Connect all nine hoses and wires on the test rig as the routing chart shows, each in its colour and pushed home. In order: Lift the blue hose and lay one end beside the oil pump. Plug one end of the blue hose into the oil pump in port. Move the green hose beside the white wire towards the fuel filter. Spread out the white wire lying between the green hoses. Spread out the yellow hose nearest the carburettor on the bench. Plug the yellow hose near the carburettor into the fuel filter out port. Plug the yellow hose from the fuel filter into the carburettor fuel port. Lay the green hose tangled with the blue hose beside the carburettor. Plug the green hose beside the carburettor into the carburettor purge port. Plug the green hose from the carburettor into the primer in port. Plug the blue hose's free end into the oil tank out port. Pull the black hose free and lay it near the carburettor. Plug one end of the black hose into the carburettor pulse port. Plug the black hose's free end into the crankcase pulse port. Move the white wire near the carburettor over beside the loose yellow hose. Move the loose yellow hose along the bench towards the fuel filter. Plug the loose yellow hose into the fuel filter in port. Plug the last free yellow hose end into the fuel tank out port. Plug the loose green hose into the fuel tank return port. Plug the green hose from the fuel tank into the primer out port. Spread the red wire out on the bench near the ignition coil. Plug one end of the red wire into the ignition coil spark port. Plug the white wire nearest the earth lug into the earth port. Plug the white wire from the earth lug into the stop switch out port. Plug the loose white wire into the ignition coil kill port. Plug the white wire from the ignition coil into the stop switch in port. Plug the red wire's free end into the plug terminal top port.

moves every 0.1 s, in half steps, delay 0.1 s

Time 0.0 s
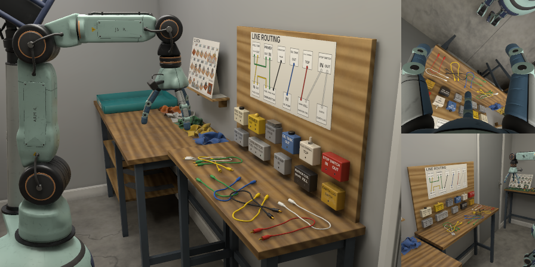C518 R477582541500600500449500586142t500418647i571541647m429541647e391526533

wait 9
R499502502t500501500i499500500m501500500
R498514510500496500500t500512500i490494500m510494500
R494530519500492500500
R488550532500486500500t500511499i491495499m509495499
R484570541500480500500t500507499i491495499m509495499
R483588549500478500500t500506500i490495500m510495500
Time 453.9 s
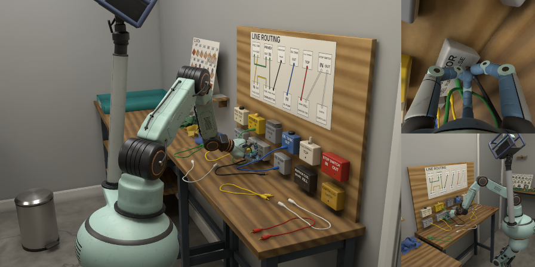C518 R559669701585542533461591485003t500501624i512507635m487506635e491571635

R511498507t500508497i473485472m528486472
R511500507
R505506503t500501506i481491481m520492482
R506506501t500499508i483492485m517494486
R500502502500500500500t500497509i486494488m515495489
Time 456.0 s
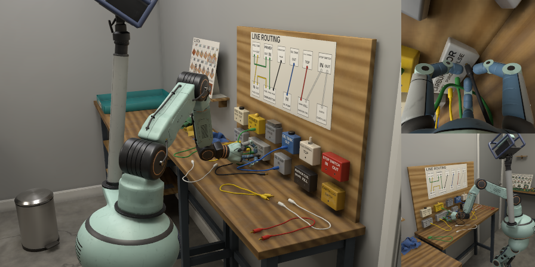C518 R556670700591525533477597491023t500481633i517509632m482511632e489577639

R498500500m499502500
Rm500501500
Rm501499500
hold
Rm501498501
Rm501498501
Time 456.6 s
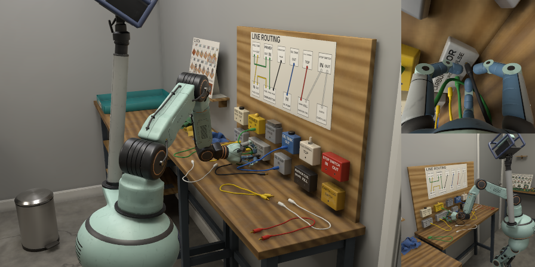C518 R556670700591525533477597491023t500481633i517509633m482512633e489578640

Rm501498501
Rm501498500
Rt500505500i495498500m504496500
Rm505496499
hold
Rt500504500i495497500m505497500
Rt500504500i496497500m504497500
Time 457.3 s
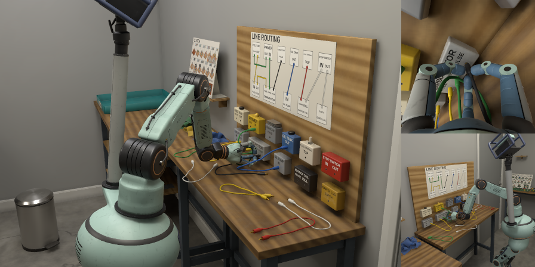C518 R556670700591525533477597491012t500486633i512507633m488508632e489578640

Rt500504500i496497500m500499500
Rt500504500i500500499
Rt500505500
Rt500505500m500500499
R502500500t500503500
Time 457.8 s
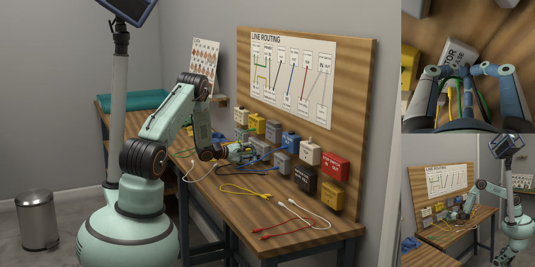C518 R556670700591525533477597491007t500492633i511506633m488507633e489578640

Rt500506495i490494493m510494493
Rt500512489i481489485m519489485
Rt500518483i474485475m525485475
hold
hold
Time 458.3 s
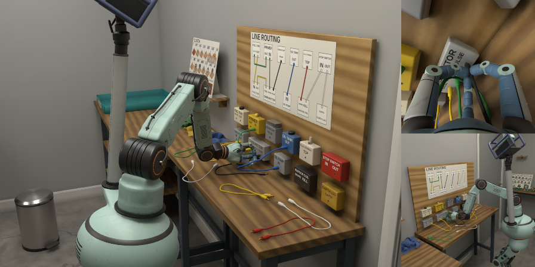C518 R556670700591524533477597491006t500494632i511506633m488507633e489578640

R505498503
R509496504
R511496505
R513496505
R515498506500502498500
R515498506
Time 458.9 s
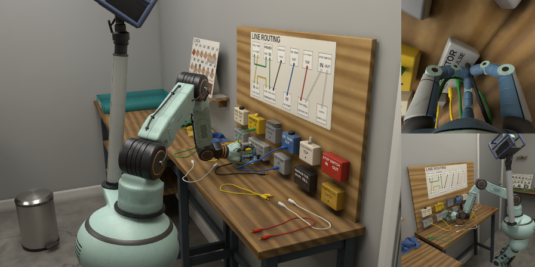C518 R556670700591525533477597491006t500494632i511506633m488507633e489577639

R513500507
R513502507t500513489i477487478m521488481
R509504504t500512492i481490484m518490486
R512504503t500513490i479489481m520489483
R514502501
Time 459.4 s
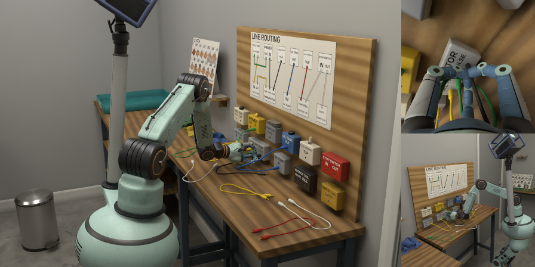C518 R558669701591524533478597491000t500498629i507503629m493504628e489578640

R514500501m520488482
R513498505
hold
hold
R515502506
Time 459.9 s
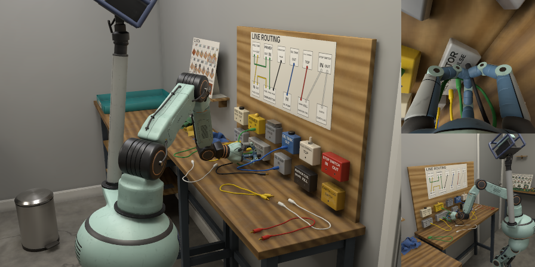C518 R558669701591524533477597491000t500498629i507503630m493504629e489578640

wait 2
R503500503
R494500499
R492500498i478488480
Ri479489481m519489483
Rt500511492i482491485m516491487
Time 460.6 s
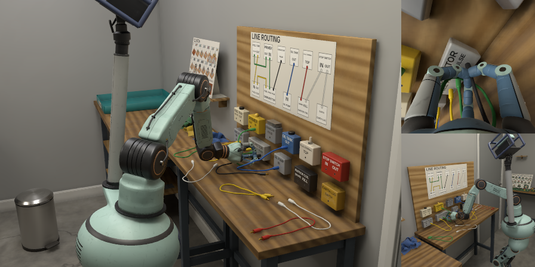C518 R557669701591524533477597492000t500498630i507503631m493504630e489578640

Rt500513490i480490482m518489484
Rt500515488i478488479m520488481
Rt500516486i477488477m521487479
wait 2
R498500500t500513488i479489480m519489482
R498498500t500500496i491496491m507495492
R489492493499500504500t500486502i506505499m493504500
R478484489498500508500t500482502i512509501m487507502
R465482481495500511500t500483503i513510502m486509503
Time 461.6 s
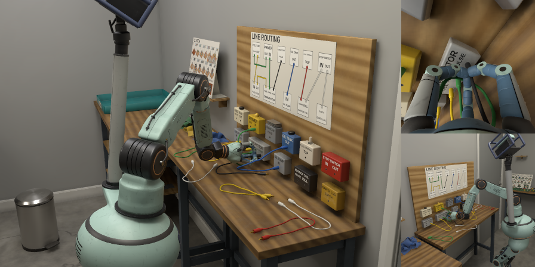C518 R557669700591524533477597491000t500495630i508502631m493504630e489577639

R462480479494500515500t500491501i510506503m487507503
R457486473493500519500i504502501m491505501
R455490467493500521500
R453492462492500523500i499500500m500500501
R454492458490500524500t500502500i497498500m504498500
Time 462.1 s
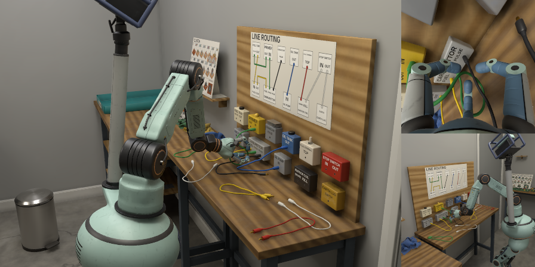C518 R546665693586539531463592486034t500477633i521512633m476514633e483564633

R459494455490500526500
R464494452490500526500i498499500m505497499
R469494449490502526500t500501499i497498498m503498498
R475494451490502526500t500506497i492495495m508495495
R482496457492500523500t500501499i497498499m503498499
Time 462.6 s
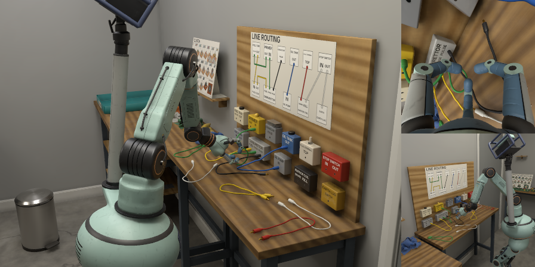C518 R534664681575561527443580479026t500479632i518510632m481511632e479551621

R489496467494500517500t500504498i494497497m507496497
R494498480t500497502i505503503m498501503
hold
hold
hold
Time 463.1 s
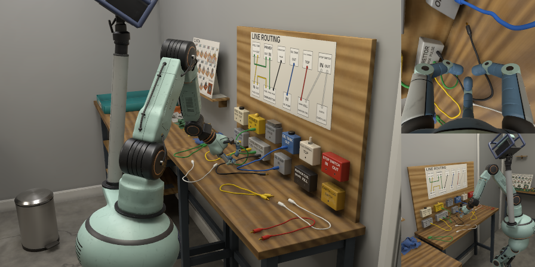C518 R531663673567570524434571476021t500481632i515509631m484509632e479545614

hold
hold
R509502504499508504500
R521504507499518506500
R532502512499532506500
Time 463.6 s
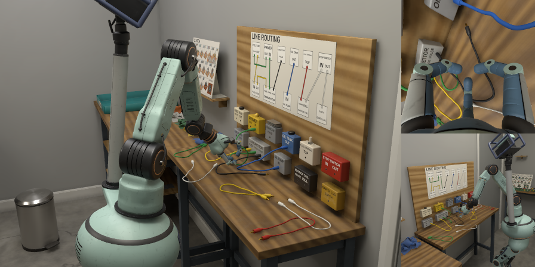C518 R532664674566571522433570477025t500480633i518510633m483510633e479545615

R541502516500544508500
R543504518500548508500
R539506518499544504500
R530504513498534501500
R520502509498524500500
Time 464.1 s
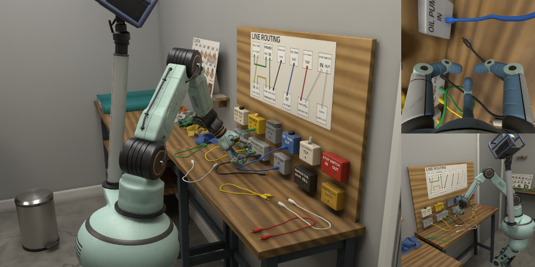C518 R543665677565576495425566506025t500479633i518510633m483510633e483553623

R509500504500512500500
hold
hold
hold
hold
R516508492
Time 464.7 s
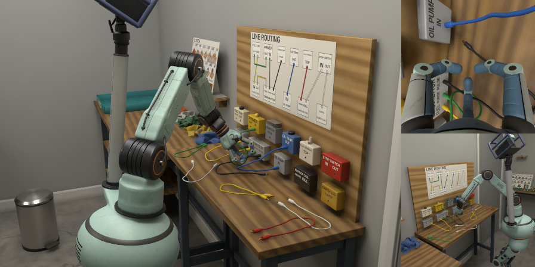C518 R545665678564576489425565512025t500479633i518510633m483510633e484557626

R533516483
R551526475500502500500
R562532472500504498500
R560538473
R546538478
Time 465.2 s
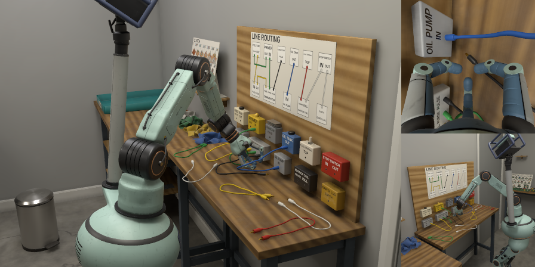C518 R557671672565575488426566513025t500479633i518510633m483510633e490560626

R526536486
R510530494500502500500
R502518500
hold
R498500500
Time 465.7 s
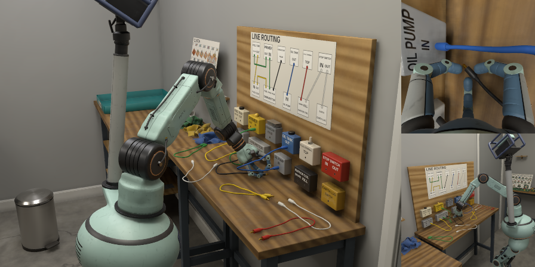C518 R562679670565575487426566514024t500479633i518510633m483510633e495565627

Rm499501500
hold
hold
R498504501
R496508501
hold
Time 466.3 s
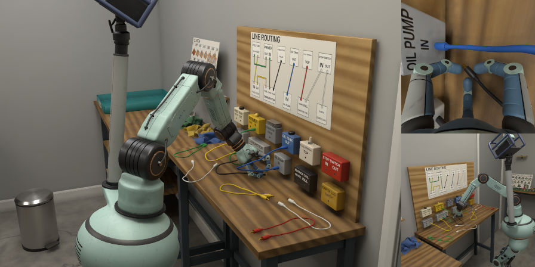C518 R561679670565575488426566514025t500479633i518510633m482510632e495566627

hold
Rt500505500i495500501m504500501
hold
Rt500505500i495500500m505500500
Rt500504500i494499500m505499500
Rt500504500i495499500m505499500
